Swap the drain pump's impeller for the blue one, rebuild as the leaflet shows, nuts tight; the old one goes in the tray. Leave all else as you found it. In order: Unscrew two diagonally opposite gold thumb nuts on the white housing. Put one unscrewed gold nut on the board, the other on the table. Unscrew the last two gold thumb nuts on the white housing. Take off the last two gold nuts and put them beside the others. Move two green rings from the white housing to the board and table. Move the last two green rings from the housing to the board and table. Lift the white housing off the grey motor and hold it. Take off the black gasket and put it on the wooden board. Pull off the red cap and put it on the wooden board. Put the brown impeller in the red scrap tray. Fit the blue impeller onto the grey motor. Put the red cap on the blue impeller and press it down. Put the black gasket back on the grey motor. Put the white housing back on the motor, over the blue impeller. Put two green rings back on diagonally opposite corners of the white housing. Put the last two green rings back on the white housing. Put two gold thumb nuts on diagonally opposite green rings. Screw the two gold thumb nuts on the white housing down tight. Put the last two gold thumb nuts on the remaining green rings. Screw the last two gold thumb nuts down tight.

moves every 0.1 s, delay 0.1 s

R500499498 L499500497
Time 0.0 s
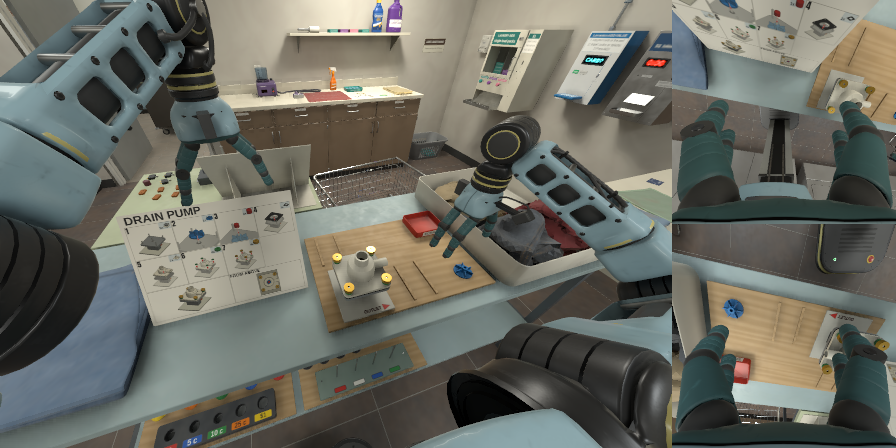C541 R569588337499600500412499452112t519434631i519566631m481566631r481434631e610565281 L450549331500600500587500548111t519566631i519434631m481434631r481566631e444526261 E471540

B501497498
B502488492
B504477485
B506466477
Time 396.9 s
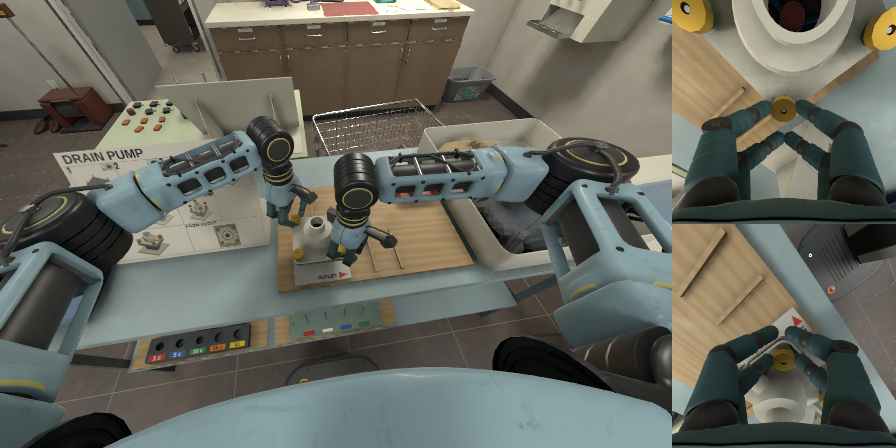C555 R505613308500600500448500415011t519485629i519511628m481520631r481480631e581553304 L468614334500600500447500415023t520519631i519480631m481493627r481508627e410560283 E491554

Lt499507500i500493500m500486503r500513503
Rr500498500 Lt499503500i500497500m500487503r500513503
Rm500501500 Lt499501500m500490502r500509502
L500499499r500506501
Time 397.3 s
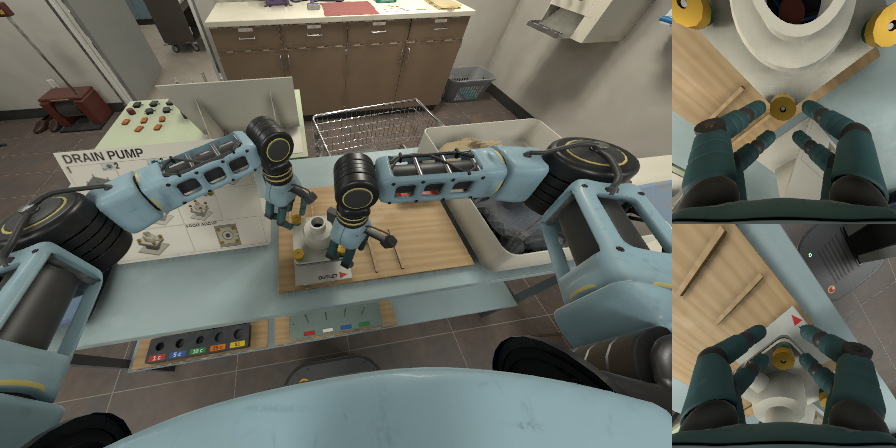C555 R505613308500600500448500415035t519474631i519525631m481526631r481474631e581553303 L467614334500600500447500415037t519526631i519473631m481481629r481519630e411560283 E491554

Lm500496501
R500498499 L500497499
R500494499 L500490499
R501488499 L500480498500502500500
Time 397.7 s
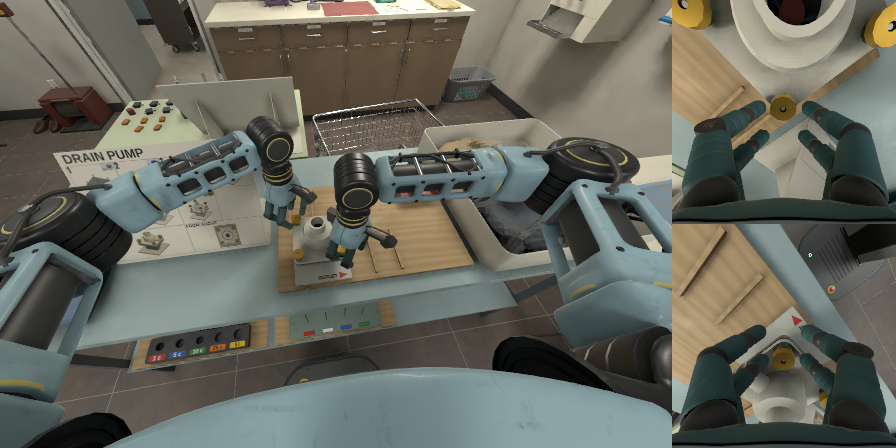C555 R505613308500600500448500415035t519474631i519525631m481526631r481474631e581553303 L467614334500600500447500415036t519526631i519473631m481475631r481525630e411560283 E491554

R501481499500501500500 L498468495500508500500r500501501
R502474499500502500500 L496460487500517500500
R505467500500504500500 L490454474500530500500
R511461500500506500500 L484452461500540500500e471480486
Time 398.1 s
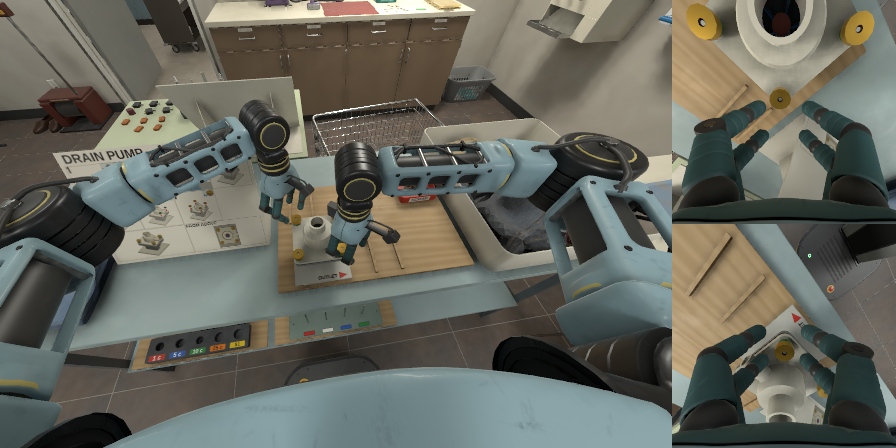C555 R506608308500600500447500415035t519474631i519525631m481526631r481474631e582551303 L467605333500600500440500420036t519526631i519473631m481475631r481526631e409557283 E491554

R519457501500509500500 L478456450500548500500
R527457501500512500500 L475463444499552501500e463480476
R533462502499514500500 L475472442499554501500
R536470502499515499500 L477481444498553501500
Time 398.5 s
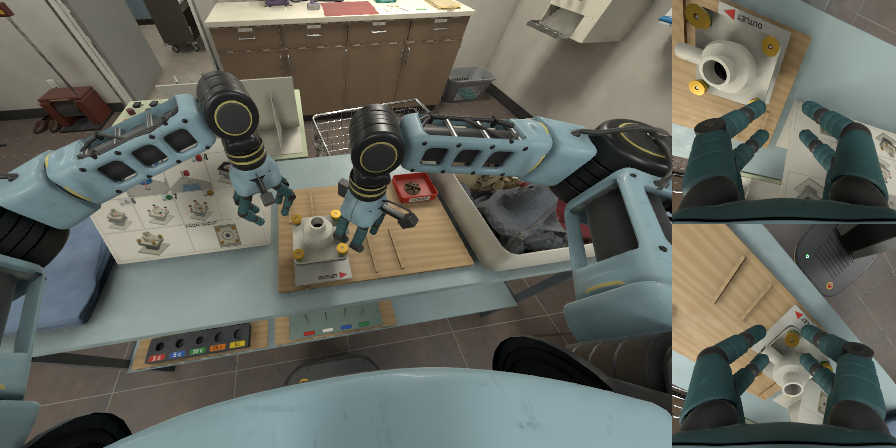C555 R511594309499600501439500421035t519474631i519525631m481526631r481474631e587546301 L461590318501600502408501460036t519526631i519474631m481475631r481526631e398550277 E491554

R536481502499515499500 L481491451498548501500
R531491502500513499500 L485499461498541501500e478496478
R522500501500510499500 L489506474498531501500
R513505500500507499500 L494508485498522500500
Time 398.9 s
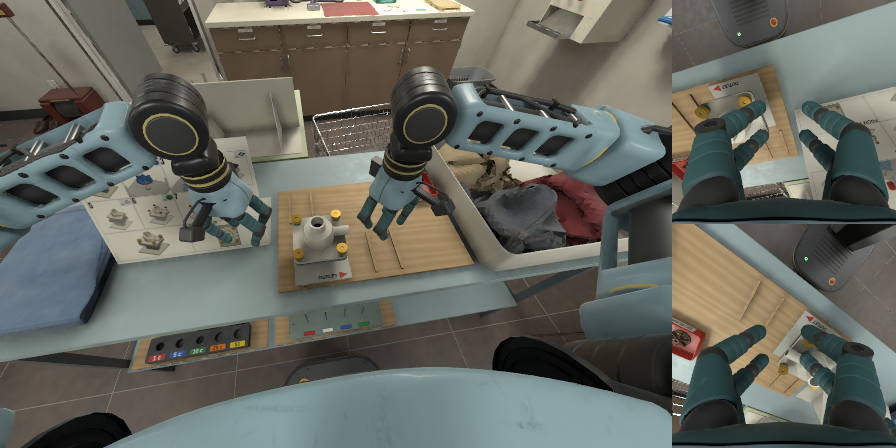C555 R523586310499600500426499432035t519474631i519525631m481526631r481474631e597543295 L453586302500600501401500517036t519526631i519474631m481475631r481526631e387549268 E491554

L497506493499512500500
hold
hold
L500500498
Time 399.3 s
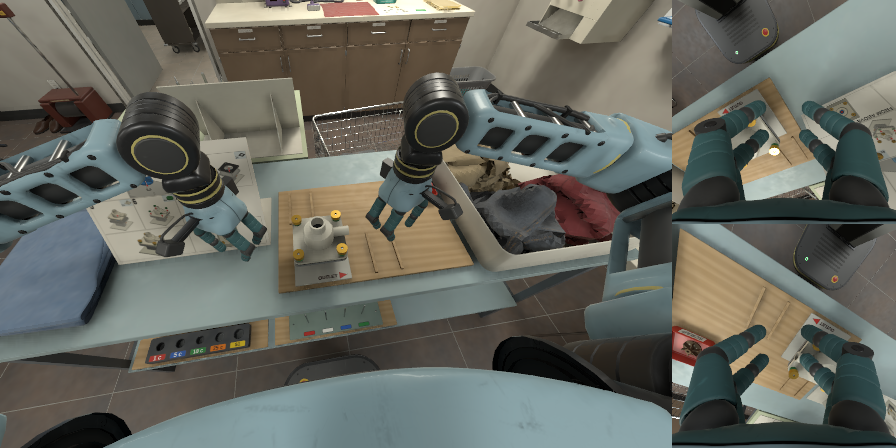C555 R526588310500600500422500437035t519474631i519525631m481526631r481474631e600544293 L452588298501600500407500536036t519526631i519474631m481475631r481526631e385549265 E491554

hold
hold
hold
hold
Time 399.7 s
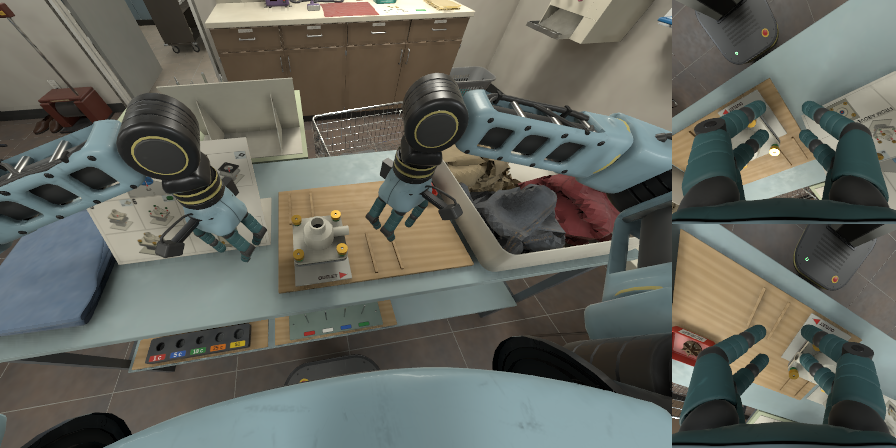C555 R526588310500600500422500437035t519474631i519525631m481526631r481474631e600544293 L452588298500600500407500536036t519526631i519474631m481475631r481526631e385549265 E491554

hold
hold
hold
hold
